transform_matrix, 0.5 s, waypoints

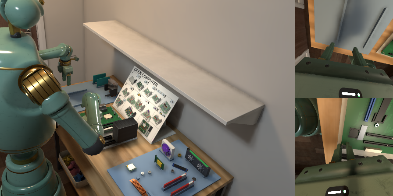R 330 -71 42, 1 0 -100, 96 28 1, 15. L 383 360 131, 0 0 -100, 0 -100 0, 58. Base. Camera -187 -1030 964, 58 62 -53, 78 -62 11
right matrix: -0.276 0.961 0.008 0.330 0.961 0.276 -0.001 -0.071 -0.003 0.007 -1.000 0.042; gripper: 0.015
left matrix: 1.000 0.000 -0.001 0.383 0.000 -1.000 0.003 0.360 -0.001 -0.003 -1.000 0.131; gripper: 0.058
base: 0.000 0.000 0.000

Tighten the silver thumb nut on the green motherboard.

right matrix: 0.702 0.712 0.007 0.330 0.712 -0.702 -0.005 -0.072 0.002 0.009 -1.000 0.041; gripper: 0.000
